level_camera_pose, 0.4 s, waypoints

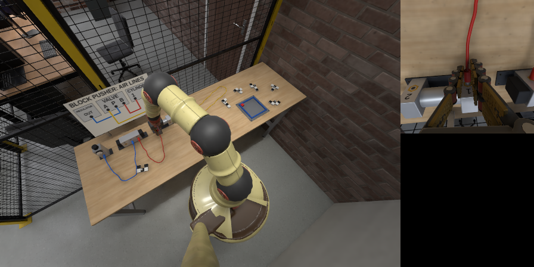R -318 978 538, -15 98 11, -85 -7 -53, 13. Base. Camera 1035, 0 88 47, 100 0 0
R420744384485598511415493447013 B500500500

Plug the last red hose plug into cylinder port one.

R419744388485598512415493447006
